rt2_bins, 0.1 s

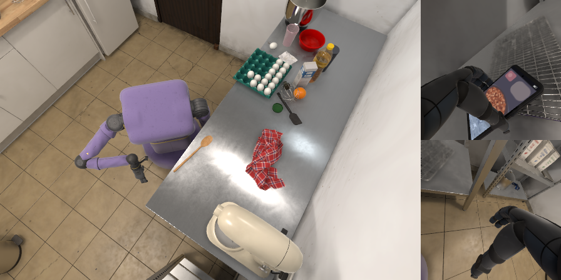R 438 -198 579, -25 0 -97, 97 1 -25, 83, tips 17 -11 104, 26 92 107, 7 92 107. L 524 298 383, -2 0 -100, -47 -88 1, 72, tips 17 6 106, 26 -82 107, 7 -82 107. Camera 917 150 2161, -37 9 -92, 21 98 1

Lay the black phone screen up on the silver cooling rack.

0 128 128 128 128 128 128 0 128 128 128 128 128 128 128 128 128 141 128 126 128 127 127 79 128 128 128 128 128 128 128 128 128
